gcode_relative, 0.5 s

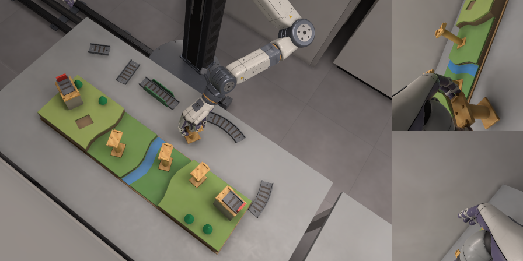R 483 -15 1172, 37 93 -4, 90 -37 -22, 96, tips 15 -12 123, 21 106 124, 4 106 125, -13 107 122, -28 104 102. L 447 464 857, 15 29 -95, -94 34 -5, 55, tips 15 -10 125, 24 -80 125, 7 -80 125, -10 -40 62, -21 -40 55. Base. Camera 889 782 2033, -34 -24 -91, -70 71 8

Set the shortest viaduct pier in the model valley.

T2 G91 G1 X66.0 Y-76.9 Z39.2 A-6.9 B-5.3 C0.4 S40.2
T2 M100 (ring) 0.2 -0.9 -3.9
T2 M100 (little) -0.7 -0.9 -3.0
